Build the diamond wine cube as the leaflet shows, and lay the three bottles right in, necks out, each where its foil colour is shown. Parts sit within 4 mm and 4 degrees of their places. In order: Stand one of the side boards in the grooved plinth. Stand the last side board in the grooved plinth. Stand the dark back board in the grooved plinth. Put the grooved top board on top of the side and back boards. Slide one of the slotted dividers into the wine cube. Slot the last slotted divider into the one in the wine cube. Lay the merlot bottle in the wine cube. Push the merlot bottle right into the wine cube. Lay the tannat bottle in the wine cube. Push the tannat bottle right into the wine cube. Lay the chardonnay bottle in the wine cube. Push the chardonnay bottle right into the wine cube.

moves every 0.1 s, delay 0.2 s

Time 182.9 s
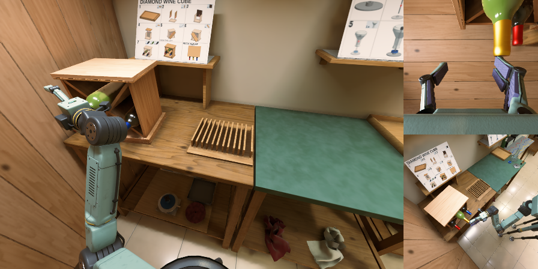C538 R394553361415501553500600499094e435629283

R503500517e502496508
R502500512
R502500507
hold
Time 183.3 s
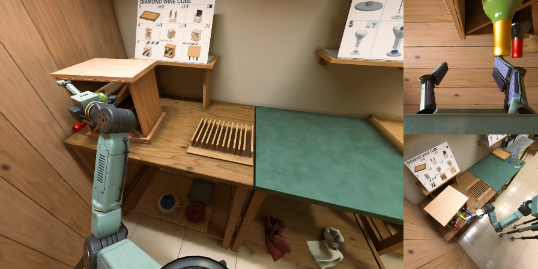C538 R395553371415500553500600499094e435627288

hold
R500500492
R499500479
R500497464e497509482
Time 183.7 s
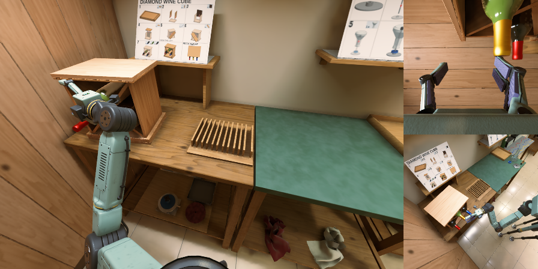C538 R395553372415500553500600499094e436627288

R504494456e495506481
R507492454e495504483
R509491454e496502485
R508491462e495500488
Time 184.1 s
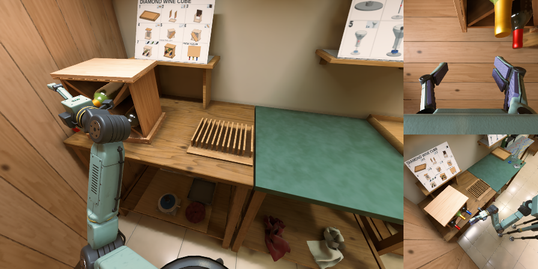C538 R396552359416500554499600500094e435630282

R507493472e496498492
R503497485
hold
hold
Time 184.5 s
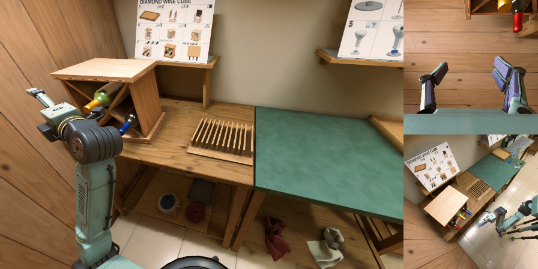C538 R399548342416500554500600500094e433631276

hold
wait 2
R500501501
hold
hold
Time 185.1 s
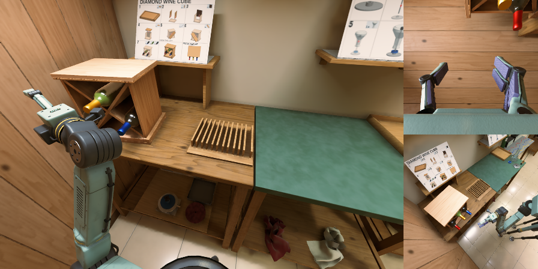C538 R400548341416500554500600500094e433631276

hold
hold
hold
hold
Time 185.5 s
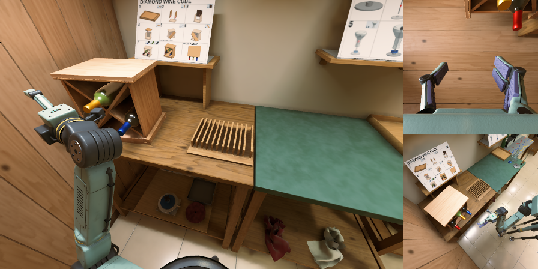C538 R400548341415500553500600500094e433631276

hold
hold
hold
hold
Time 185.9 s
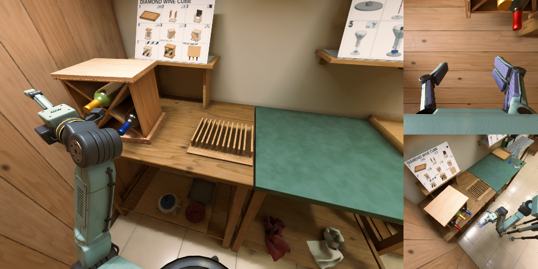C538 R400548341416500553500600500094e433631276

done
